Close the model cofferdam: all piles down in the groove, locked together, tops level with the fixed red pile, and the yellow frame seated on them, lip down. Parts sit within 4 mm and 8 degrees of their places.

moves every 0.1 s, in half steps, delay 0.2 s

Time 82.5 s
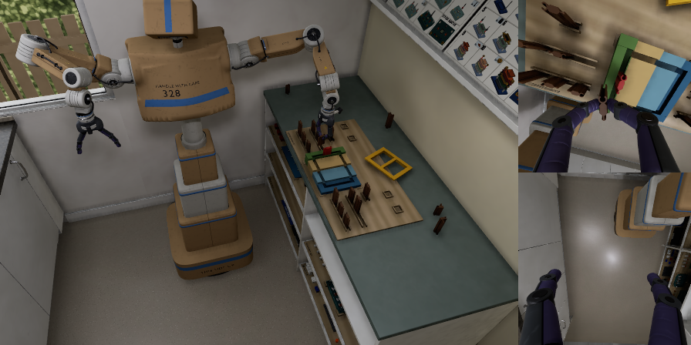C547 R338762533500600500596499527126t500426646i500574647e297674566 L571807597497600503550504414005t500510645i500487646e554701635

L494490482498532501500
L495492487500526500500
L495494491500518500500
L496494498500510500500
hold
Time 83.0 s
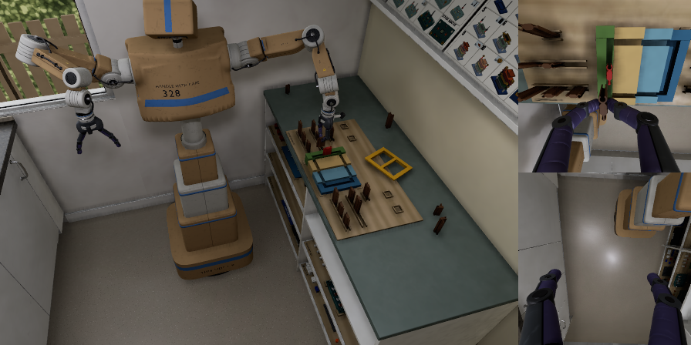C547 R338762533500600500596499527126t500426646i500574647e297674566 L570805592496600504527505404005t500510645i500487646e553699629

hold
hold
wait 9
L501504497498500497500
L502510492497500495500
L501506495
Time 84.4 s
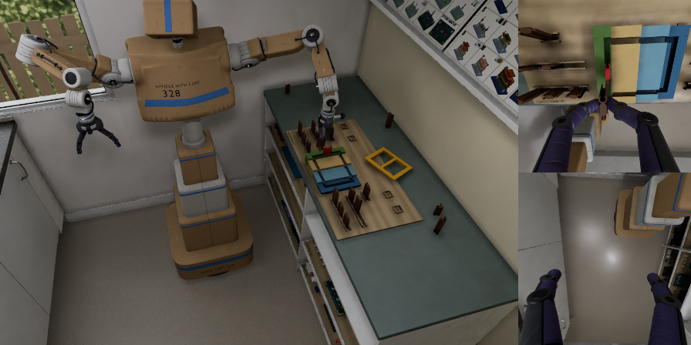C547 R338762533500600500596499527126t500426646i500574647e297674566 L570805592496600504524505403005t500510645i500487646e553698629

hold
hold
hold
hold
hold
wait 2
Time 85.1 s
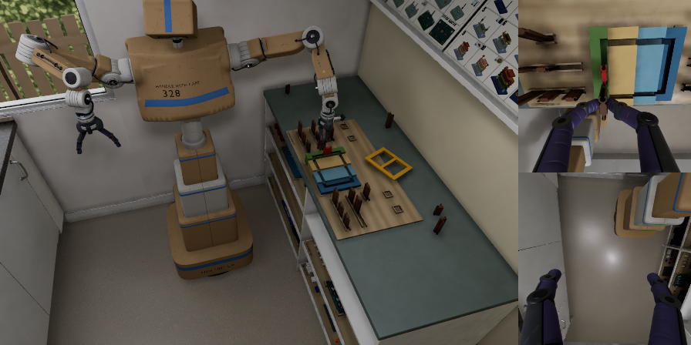C547 R338762533501600500596499527126t500426646i500574647e297674566 L571807590498600503524503403005t500510645i500487646e553699628

Lt500481490i500532481
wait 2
L498498501499500498500
L498500501
L499500503
L499500503
L498502504
L497502502
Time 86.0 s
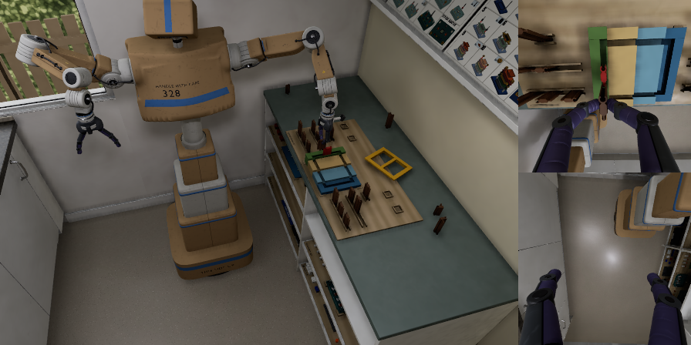C547 R338762533500600500596499527126t500426646i500574647e297674566 L571807590499600503524503403005t500510646i500488646e553700628

L498502501
L498504501
L499506503
L499506503
L498506501
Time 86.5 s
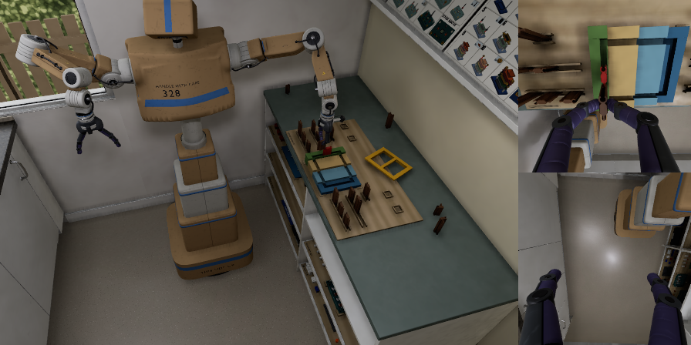C547 R338762533500600500596499527126t500426646i500574647e297674566 L571809591499600503525503403005t500510646i500488646e553700627

L497508502
L497508502
L497508502
L498508501
L499508503
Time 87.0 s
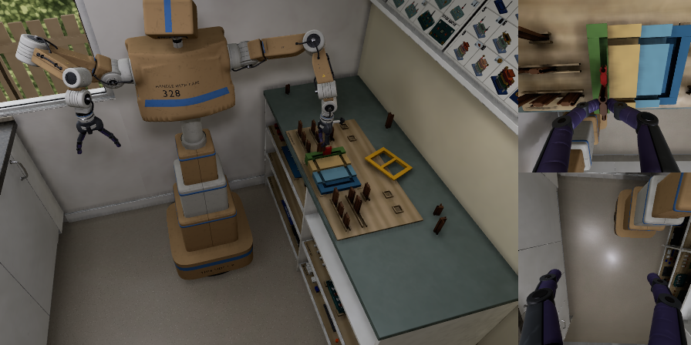C547 R338762533500600500596499527126t500426646i500574647e297674566 L571812591499600503525503403005t500510646i500488646e554702626

L499508503
L499508503
L497508502
L497508502
L497506502
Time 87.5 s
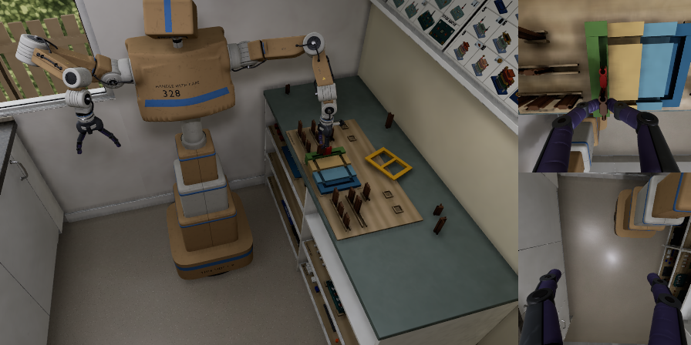C547 R338762533500600500596499527126t500426646i500574647e297674566 L571815591499600503525503403005t500510646i500488646e554704625

hold
L498498501
hold
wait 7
L499500503
L499504503
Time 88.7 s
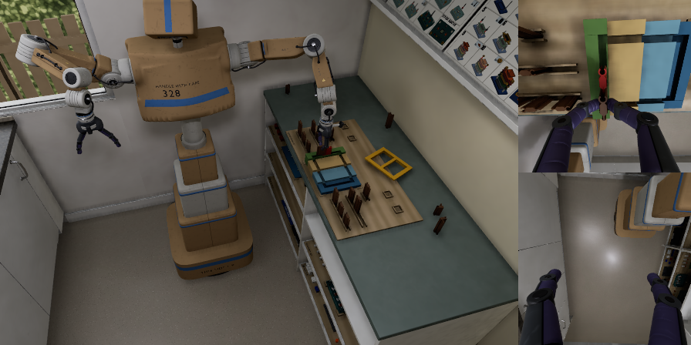C547 R338762533500600500596499527126t500426646i500574647e297674566 L571817590499600503525503403005t500510646i500488646e554705624

L498506501
L497506502
L498504504
L499504503
L499506503
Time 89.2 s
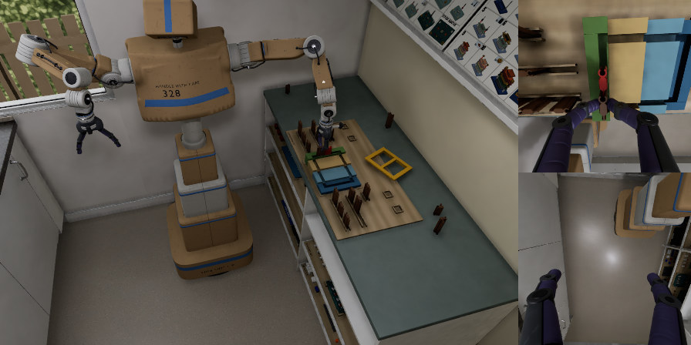C547 R338762533500600500596499527126t500426646i500574647e297674566 L571819591499600503525503403005t500510646i500488646e554706623

L497504502
L497502502
L498502501
hold
L498500501
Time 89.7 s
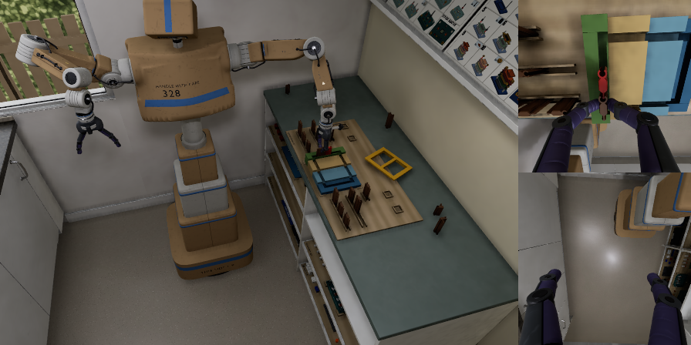C547 R338762533500600500596499527126t500426646i500574647e297674566 L571821591499600503525503403005t500510646i500488646e554707622

hold
L498500501
hold
L498500504
L498500504
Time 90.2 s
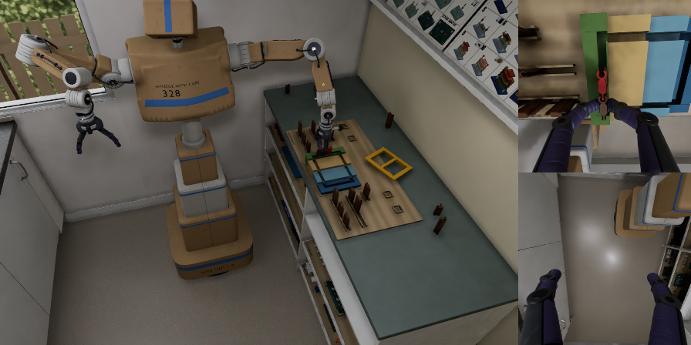C547 R338762533501600500596499527126t500426646i500574647e297674566 L571822590499600503525503403005t500510646i500488646e554707622

L498496501
hold
hold
hold
hold
hold
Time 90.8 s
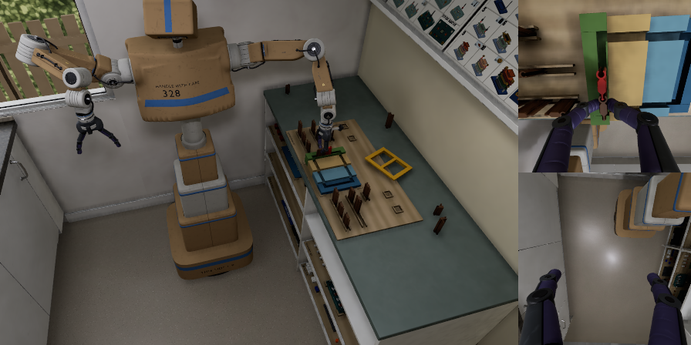C547 R338762533500600500596499527126t500426646i500574647e297674566 L571822590499600503525503403005t500510646i500488646e554707621

hold
L498498504
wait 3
Lt500482492i500529484
Lt500492497i500514494
Lt500501500i500499500
Lt500502500i500497500
Lt500504500i500496500
Lt500511500i500491500
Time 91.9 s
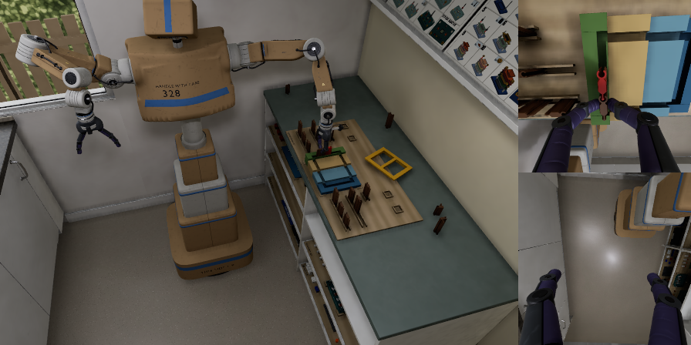C547 R338762533501600500596499527126t500426646i500574647e297674566 L571822590499600502525503403007t500511646i500487646e554707622

Lt500511500
Lt500507500i500495500
Li500499500
Lt500499500
L498496501
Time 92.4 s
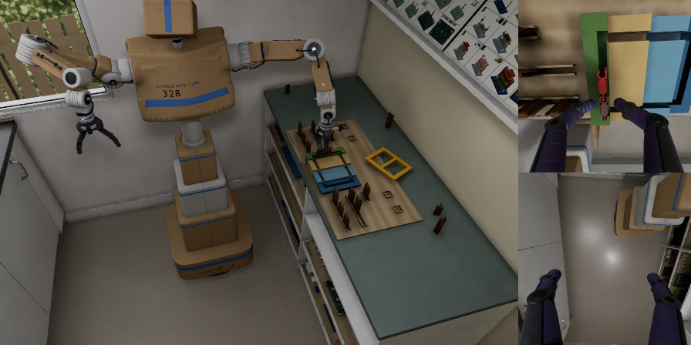C547 R338762533500600500596499527126t500426646i500574647e297674566 L571822591499600503525503403028t500523646i500478647e554707622

L498490501
L498484501
L498476504
L498468504
L498462501
L498462501502500499500
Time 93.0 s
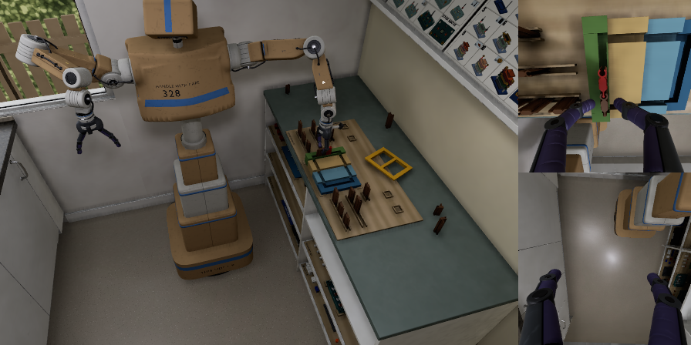C547 R338762533500600501596499527126t500426646i500574647e297674566 L571819591499600502524503403027t500522646i500478647e554706623

L498472501
hold
hold
hold
L499496510500492500500t500502500i500499500
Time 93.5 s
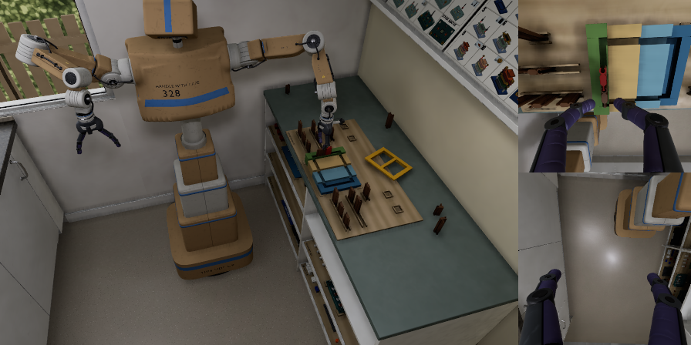C547 R338762533500600501596499527126t500426646i500574647e297674566 L571813590500600503524503403027t500522646i500478647e553702625

L498496517500482500500
L499498526500474500500
L499498531499470498500
L499498533499466498500
L499496533499464498500
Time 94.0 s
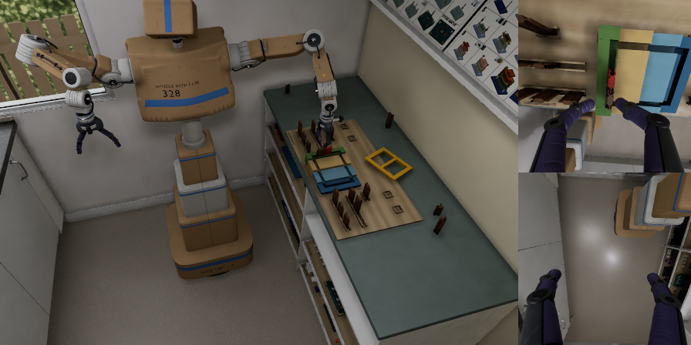C547 R338762533501600501596499527126t500426646i500574647e297674566 L571813594499600503538503407029t500524646i500477647e554703629

L499496533500466500500
L499496533500466500500
L499496533500466500500
L499498533500464500500
L497498534500464500500
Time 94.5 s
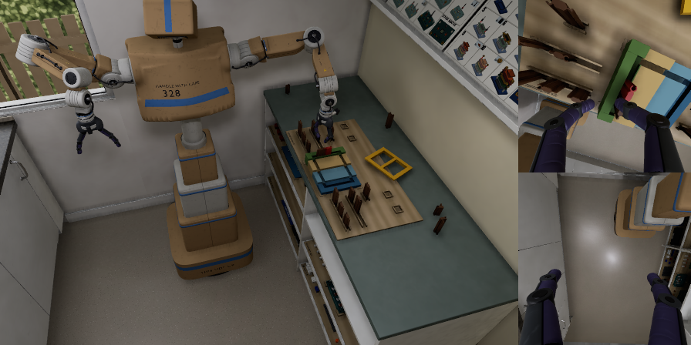C547 R338762533501600501596499527126t500426646i500574647e297674566 L572813602499600502565502424030t500524646i500477647e554706639

L497496534500466500500
L499496533499466498500
L499496533499466498500
L499498533500466500500
L499498533500466500500
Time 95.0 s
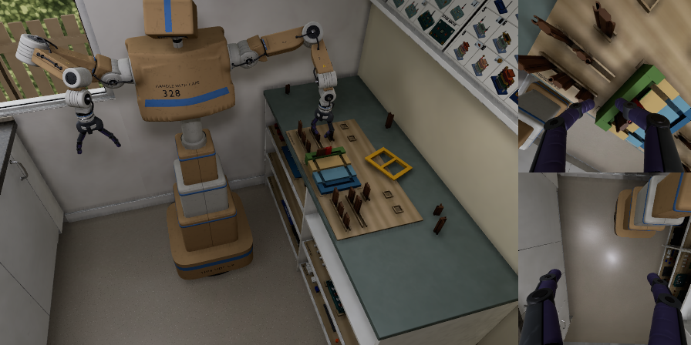C547 R338762533500600501596499527126t500426646i500574647e297674565 L572813612499600500587501451030t500524646i500477647e553701645

L500496532500466500500
L500496532499466498500
L499496533499466498500
L499498533500466500500
L498498532500466500500
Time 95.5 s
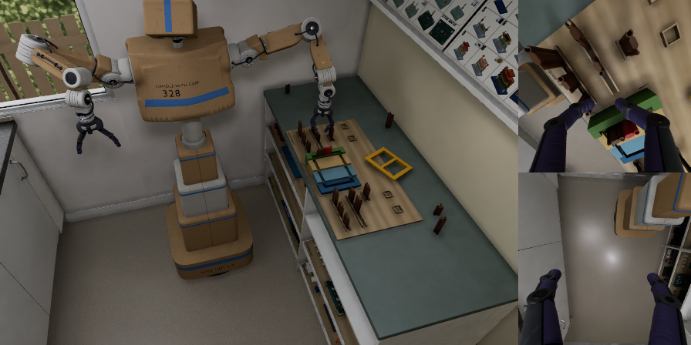C547 R338762533500600501596499527126t500426646i500574647e297674565 L573813620499600500598501478030t500524646i500477647e552698647

L499498533500464500500
L500500532499464498500
L500508532499466498500
L499528531500470500500
L498546524500476500500
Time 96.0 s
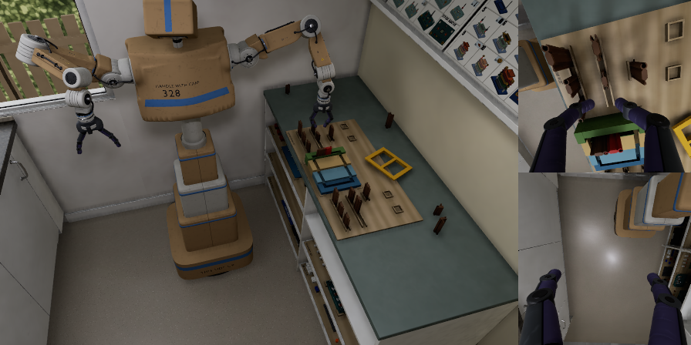C547 R338762533500600501596499527126t500426646i500574647e297674565 L573814628500600499599500510030t500524646i500477647e550696650

L499548514502486499500
L497540506
L497522502
hold
hold
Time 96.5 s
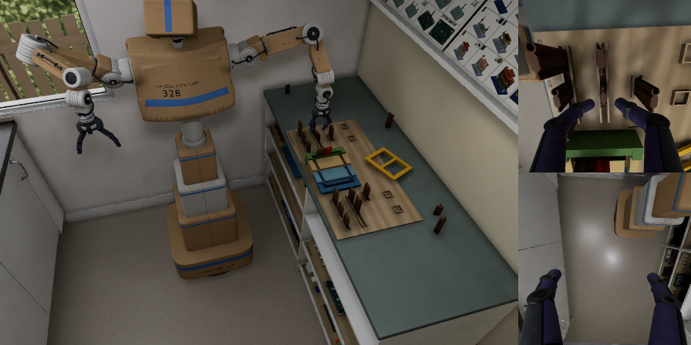C547 R339762533500600501596499527126t500426646i500574647e297674565 L573825632500600500597500525030t500524646i500477647e552704651

hold
hold
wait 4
L498502501498500501500
L499508503
L499514503
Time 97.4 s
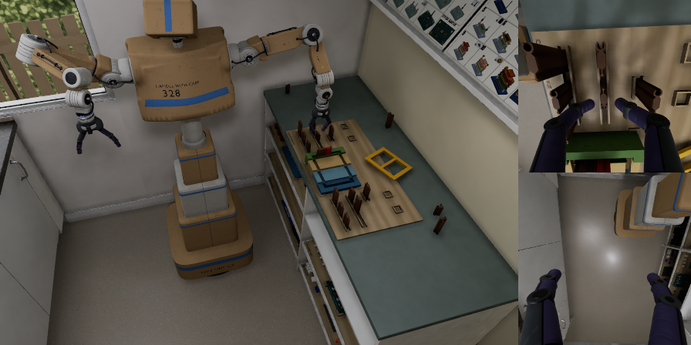C547 R338762533500600500596499527126t500426646i500574647e297674565 L573825632500600500597500525030t500524646i500477647e552705651

L497516502
L497516502
L498516501
L498512501
L498506501
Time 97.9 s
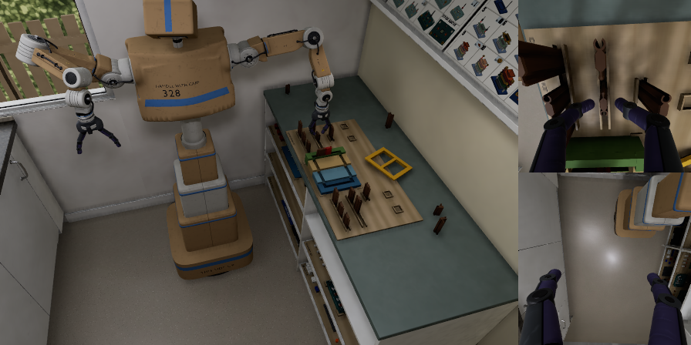C547 R338762533500600500596499527126t500426646i500574647e297674565 L573830633499600500597501525030t500524646i500477647e553709650

hold
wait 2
Lt500495500i500505500
hold
Lt500495500i500505500
Lt500495500i500505500
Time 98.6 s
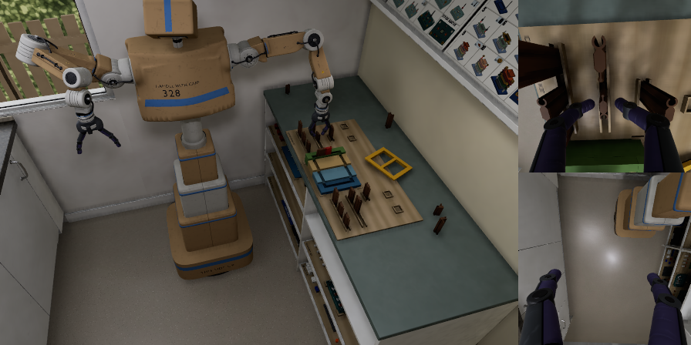C547 R338762533500600500596499527126t500426646i500574647e297674565 L573831632499600500597501525028t500523646i500478647e553711650

Lt500495500i500505500
Lt500495500i500505500
Lt500495500i500505500
Lt500495500i500505500
Lt500496499i500505498
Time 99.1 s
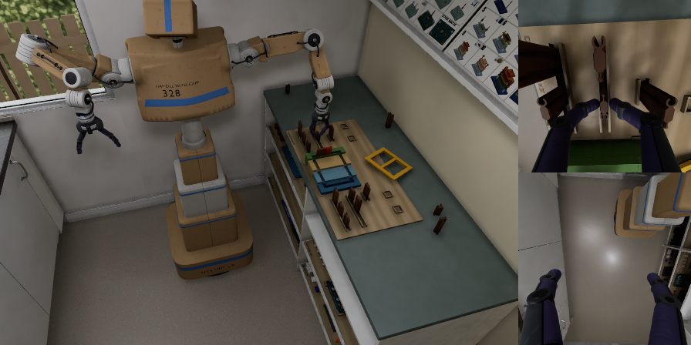C547 R338762533500600500596499527126t500426646i500574647e297674565 L573831632499600500597501525012t500514646i500486647e553711650

Lt500489495i500517492
Lt500482490i500528484
Lt500480488i500531482
Lt500480489
hold
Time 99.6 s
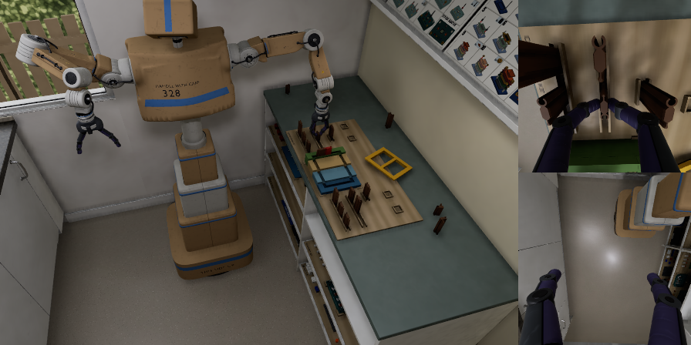C547 R338762533500600500596499527126t500426646i500574647e297674565 L573831632499600500597501525006t500511646i500488646e553711650

hold
hold
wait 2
L497476502
L497450502
L498426501
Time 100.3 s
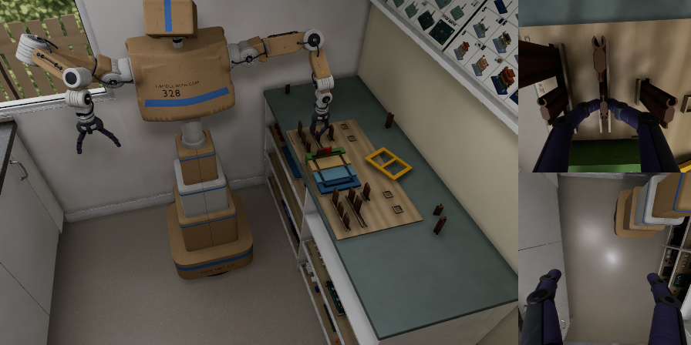C547 R339762533500600500596499527126t500426646i500574647e297674565 L573830632499600500597501524005t500510645i500488646e553709650

L498412501500498500500
L500408496500492500500
L503418489498484501500
L506442483499476503500
L506466475501468502500
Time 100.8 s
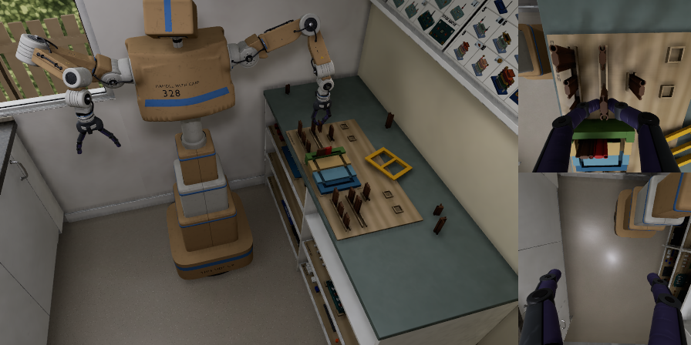C547 R338762533500600500596499527126t500426646i500574647e297674565 L574811632500600500596500528005t500510645i500488646e549694651

L509484472500464500500
L508494474500464500500
L508498474500464500500
L508500474500466500500
L508500474500466500500
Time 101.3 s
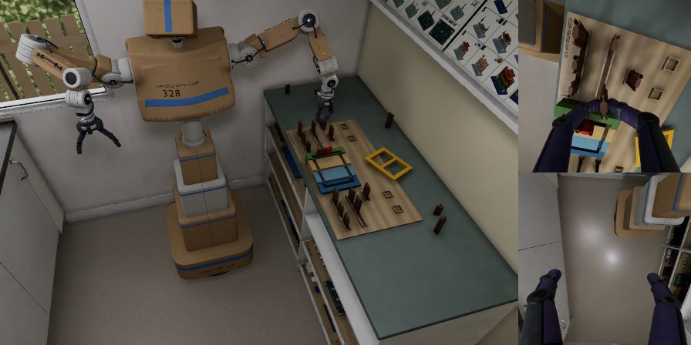C547 R338762533500600500596499527126t500426646i500574647e297674565 L576805625500600500583500556005t500510645i500488646e548692651

L509498476500466500500
L508498474500466500500
L507498473500464500500
L508498474499464498500
L508498474499464498500
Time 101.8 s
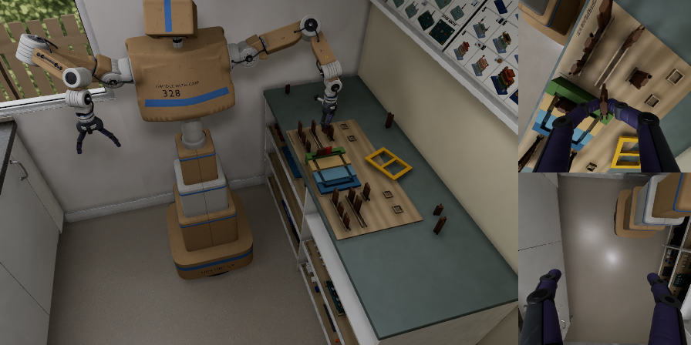C547 R338762533500600500596499527126t500426646i500574647e297674565 L579805618500600500561501579005t500510645i500488646e551697650

L508498474500464500500
L510498473500466500500
L509498472499466498500
L507498473499464498500
L507498477500468500500e507544489
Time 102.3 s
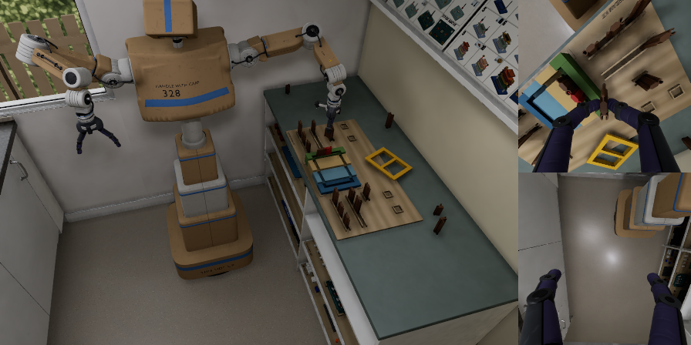C547 R338762533500600500596499527126t500426646i500574647e297674566 L581806610500600499530501595005t500510645i500488646e553707647

L505498481500474500500e505542485
L504496484502474499500e506524483
L508496482502470499500
L507498477499466498500
L506498471497466499500
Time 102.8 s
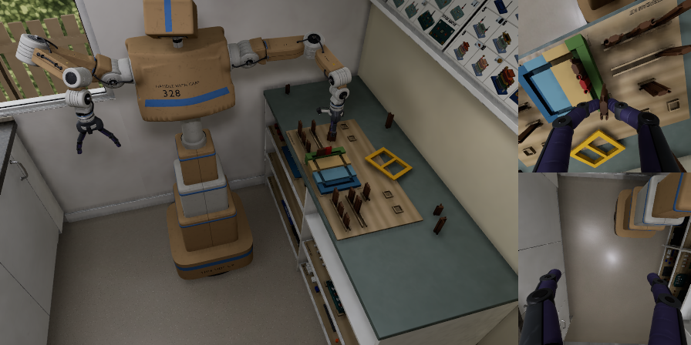C547 R338761533500600500596499527126t500426646i500574647e297674566 L583806605500600500505500600005t500510645i500488646e555714644

L505498474498468501500
L504498479500474500500
L504496486499482498500
hold
L498496501
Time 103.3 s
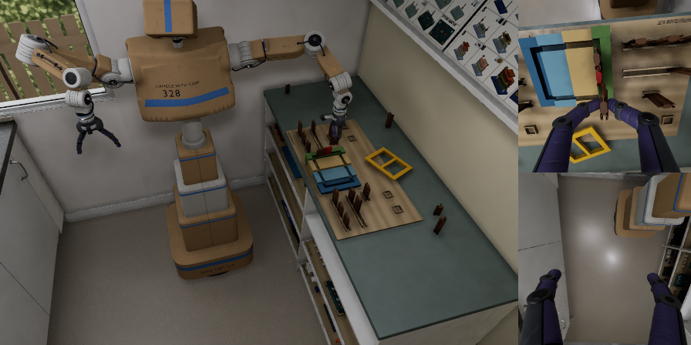C547 R338762533500600500596499527126t500426646i500574647e297674566 L585807598501600500478500597005t500510645i500488646e555709634

L497496502498500501500
hold
hold
hold
hold
hold
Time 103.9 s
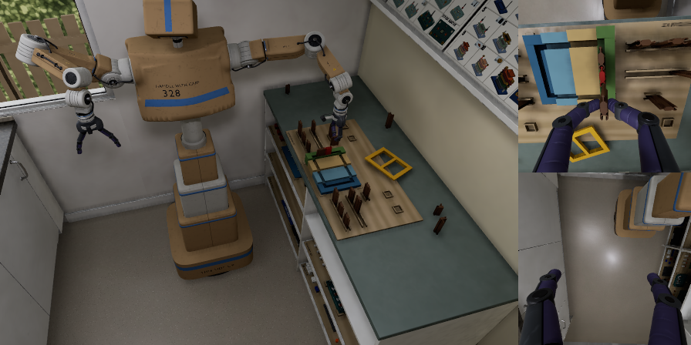C547 R338762533500600501596499527126t500426646i500574647e297674566 L586806598500600499476501597005t500510645i500488646e555708633

hold
Lt500481491i500531482
hold
L499498503497498499500
L500498500496498498500
L498498501496500498500
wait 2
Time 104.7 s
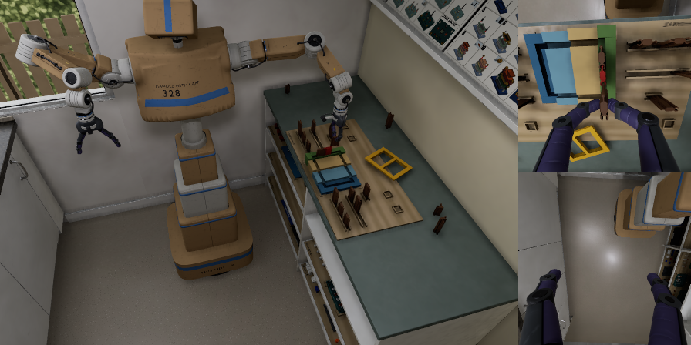C547 R338762533500600501596499527126t500426646i500574647e297674566 L586807598501600498475502597005t500510645i500488646e555709635

hold
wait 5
L498496501
hold
L498496501
L498498501
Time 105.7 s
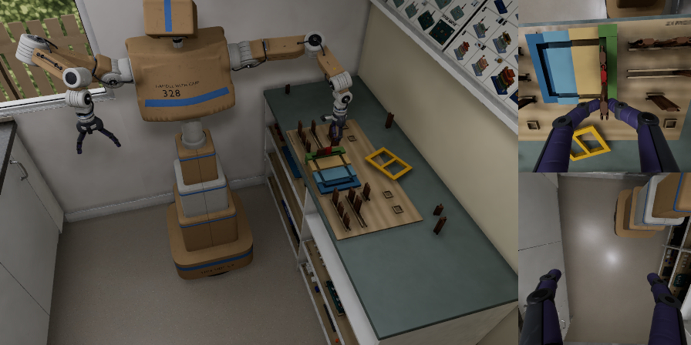C547 R338762533500600500596499527126t500426646i500574647e297674566 L586807597501600497475503597005t500510645i500488646e555709635

hold
L497498502
L497500502
L497502502
L497502502
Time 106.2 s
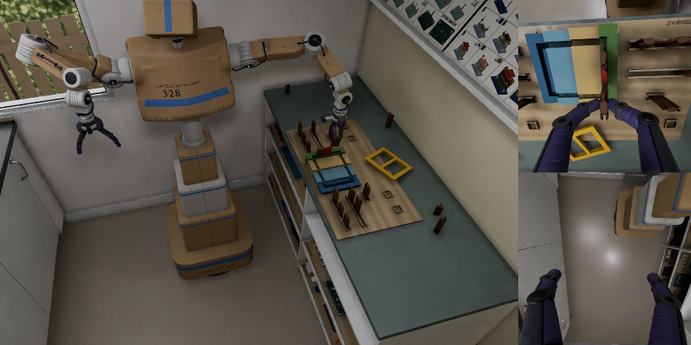C547 R338762533500600500596499527126t500426646i500574647e297674566 L586807597501600497475503597005t500510645i500488646e555709635

L497502502
L497502502
L498504501
L498506501
L498506504
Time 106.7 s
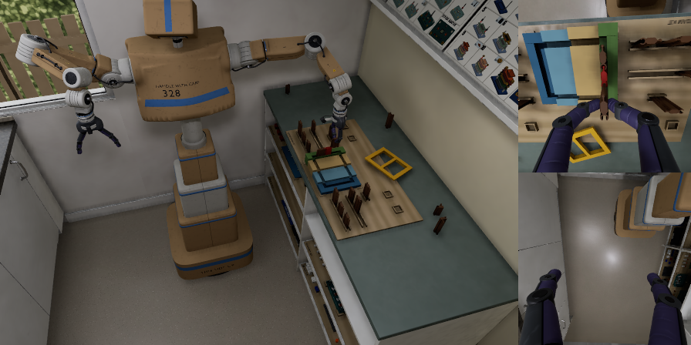C547 R338762533500600500596499527126t500426646i500574647e297674566 L586809597501600497475503597005t500510645i500488646e555710634

L498508504
L497508502
L498508501
L498508501
L498508501
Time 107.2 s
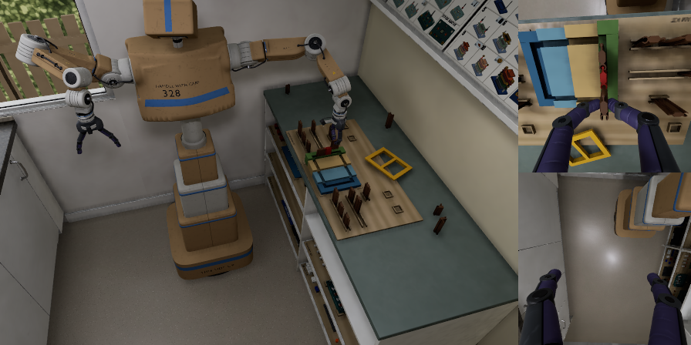C547 R338762533500600500596499527126t500426646i500574647e297674566 L586812597501600497475503597005t500510645i500488646e555711633

L497508502
L497508502
L497508502
L499508503
L499506503
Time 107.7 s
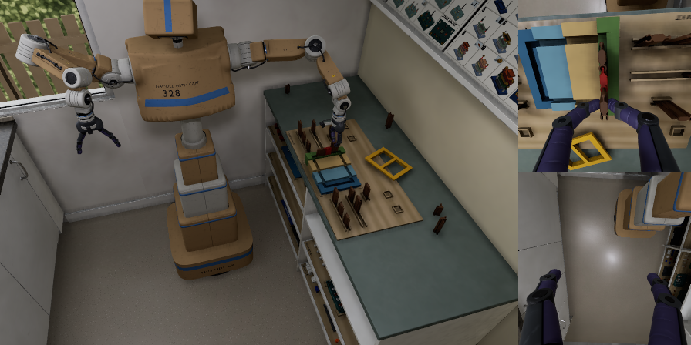C547 R338762533500600500596499527126t500426646i500574647e297674566 L586815597501600497475503597005t500510645i500488646e555711632

L497506502
L497508502
L497508502
L498508501
L498506501
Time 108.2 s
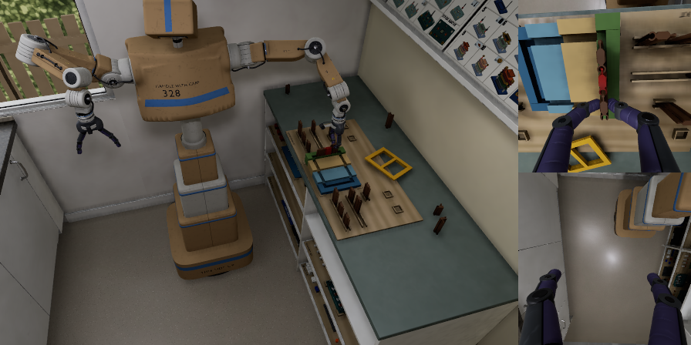C547 R338762533500600500596499527126t500426646i500574647e297674566 L586819597501600497475503597005t500510645i500488646e555713630

L498506501e498496485
L498504501
L498500501
L497500502
hold
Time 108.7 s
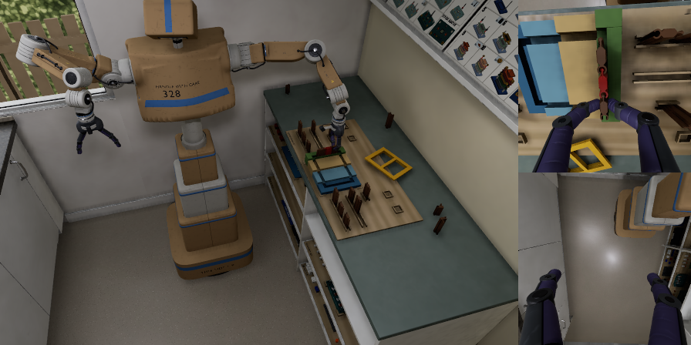C547 R338762533500600500596499527126t500426646i500574647e297675566 L586821597501600497475503597005t500510646i500488646e555713627

L497500502
hold
L497498502
hold
L499500503
hold
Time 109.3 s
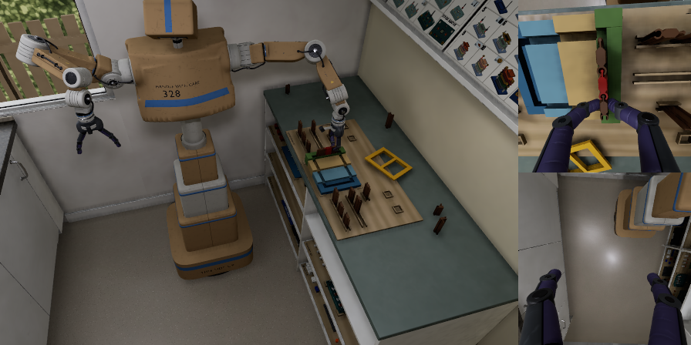C547 R338762533500600500596499527126t500426646i500574647e297675566 L586822597501600497475503597005t500510646i500488646e555713627

L497496502
hold
hold
hold
hold
